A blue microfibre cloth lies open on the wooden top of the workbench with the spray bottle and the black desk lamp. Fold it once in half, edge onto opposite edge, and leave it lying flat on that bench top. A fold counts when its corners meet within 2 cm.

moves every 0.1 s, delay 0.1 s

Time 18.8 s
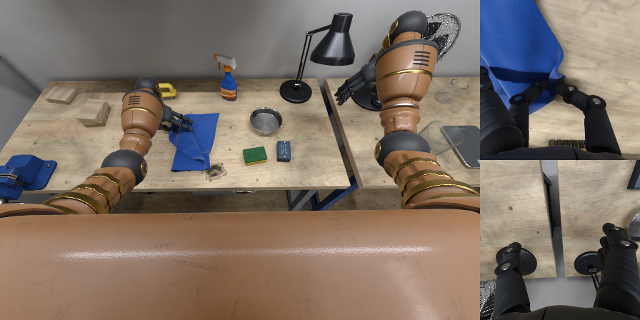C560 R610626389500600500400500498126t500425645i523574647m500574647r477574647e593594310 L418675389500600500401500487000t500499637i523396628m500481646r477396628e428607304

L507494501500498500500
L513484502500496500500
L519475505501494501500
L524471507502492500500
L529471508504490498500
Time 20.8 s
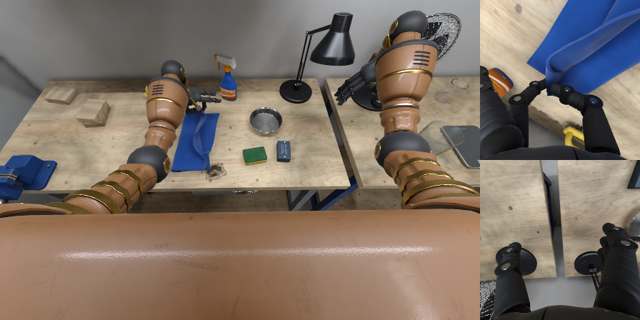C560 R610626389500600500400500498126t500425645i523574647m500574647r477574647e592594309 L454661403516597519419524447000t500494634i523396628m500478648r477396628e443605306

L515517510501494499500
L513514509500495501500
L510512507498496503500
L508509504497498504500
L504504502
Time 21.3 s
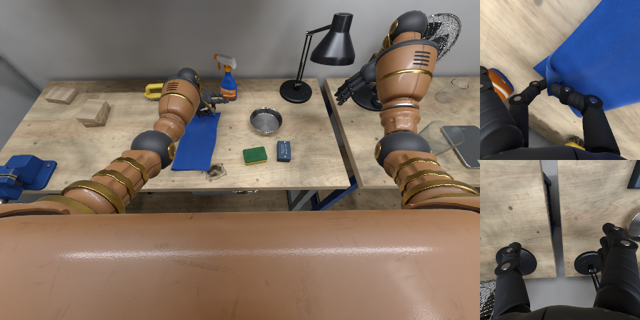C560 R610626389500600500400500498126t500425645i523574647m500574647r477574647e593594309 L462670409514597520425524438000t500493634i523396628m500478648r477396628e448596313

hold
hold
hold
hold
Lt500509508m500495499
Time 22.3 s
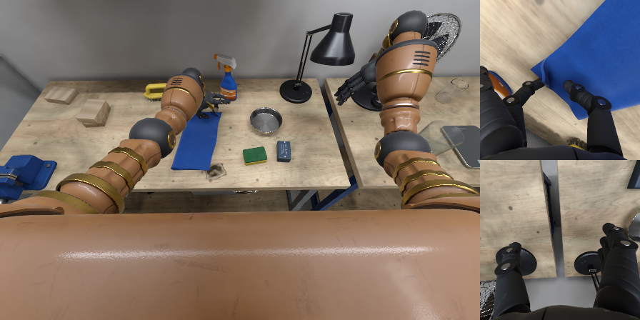C560 R610626389500600500400500498126t500425645i523574647m500574647r477574647e593594309 L463671409512598519425521437031t500515644i523396628m500466647r477396628e449591316

hold
hold
hold
L500498500
L502487501499500494500
L503474502499501487500
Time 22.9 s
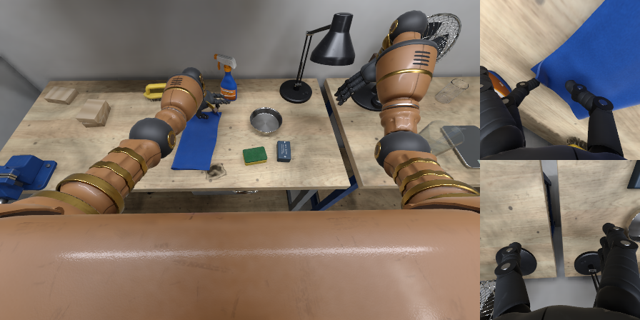C560 R610626389500600500400500498126t500425645i523574647m500574647r477574647e593594309 L463670409513597518425522437041t500518645i523396628m500459646r477396628e449591316

L501465499499501487500
L500461494499501490500
L497460488499501494500
L494461482
L494471483
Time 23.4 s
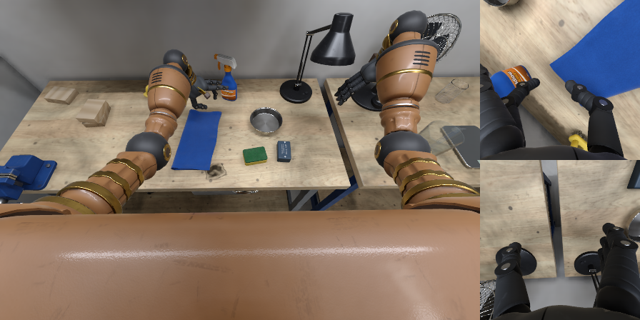C560 R610626389500600500400500498126t500425645i523574647m500574647r477574647e593594309 L463650406530594517429534438041t500518645i523396628m500459646r477396628e444599311

L497487491
L499497498
hold
hold
L500500499
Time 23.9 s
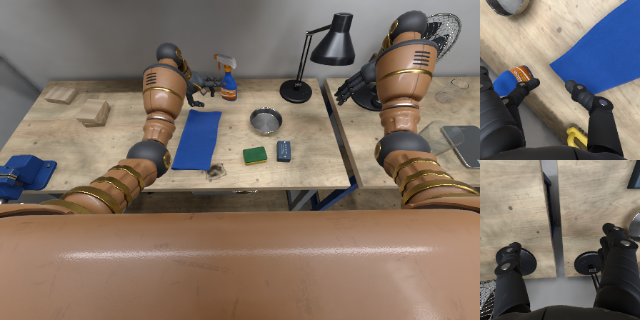C560 R610626389500600500400500498126t500425645i523574647m500574647r477574647e593594309 L462645403530594517429534438041t500518645i523396628m500459646r477396628e444603308

hold
hold
hold
hold
hold
hold
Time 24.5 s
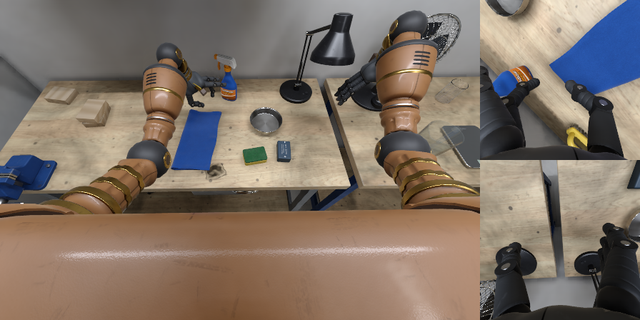C560 R610626389500600500400500498126t500425645i523574647m500574647r477574647e593594309 L462645403530594517429534438041t500518645i523396628m500459646r477396628e444603308

hold
hold
hold
hold
hold
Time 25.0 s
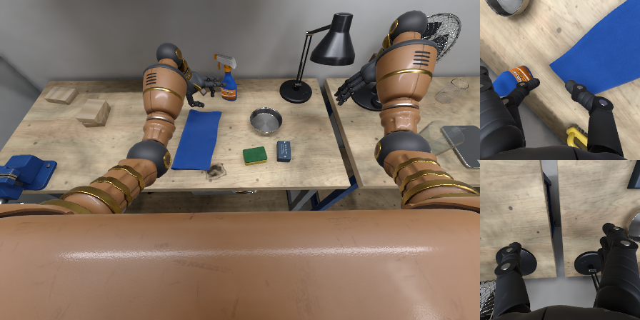C560 R610626389500600500400500498126t500425645i523574647m500574647r477574647e593594309 L462645403530594517429534438041t500518645i523396628m500459646r477396628e444603308

hold
hold
hold
hold
hold
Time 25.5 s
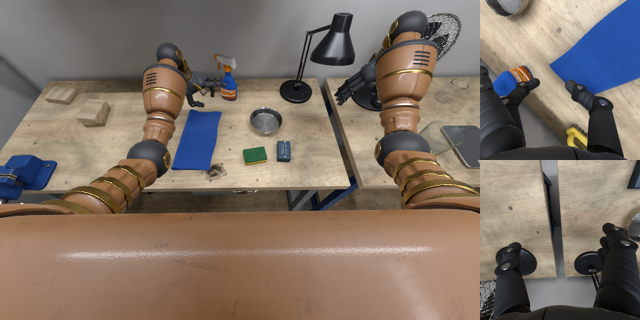C560 R610626389500600500400500498126t500425645i523574647m500574647r477574647e593594309 L462645403530594517429534438041t500518645i523396628m500459646r477396628e444603308

done
